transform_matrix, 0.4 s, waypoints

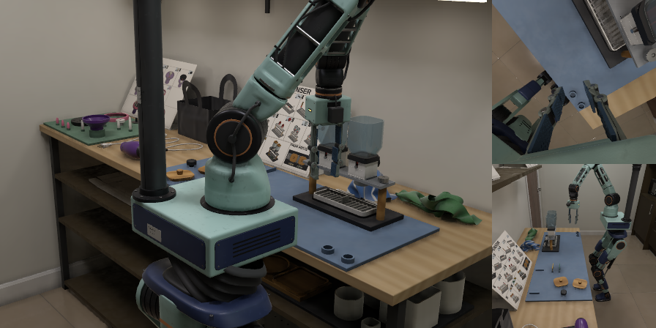R 385 91 192, 0 0 -100, 94 -34 0, 43. Base. Camera -714 -899 669, 62 73 -30, 76 -65 1
matrix: 0.338 0.941 0.003 0.385 0.941 -0.338 -0.001 0.091 0.000 0.003 -1.000 0.192; gripper: 0.043
base: 0.000 0.000 0.000

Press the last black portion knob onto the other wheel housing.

matrix: 0.338 0.941 0.003 0.385 0.941 -0.338 -0.002 0.091 -0.001 0.004 -1.000 0.192
base: -0.001 0.051 0.001
